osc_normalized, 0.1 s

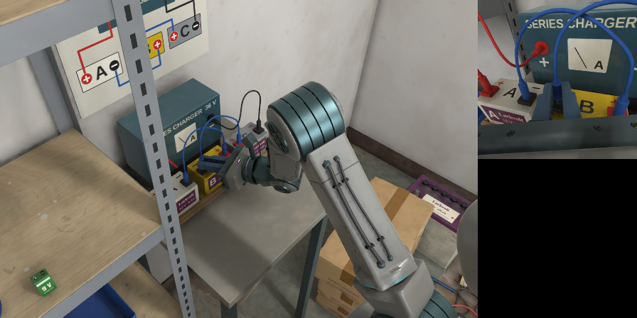R 646 32 121, 85 47 -24, 49 -87 0, 12. Base. Camera -16 404 907, 56 -41 -72, -59 -81 -1

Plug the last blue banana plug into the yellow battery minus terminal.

[-0.001, -0.001, -0.010, 0.000, 0.000, 0.000, 1.00, 0.000, 0.000, 0.000]
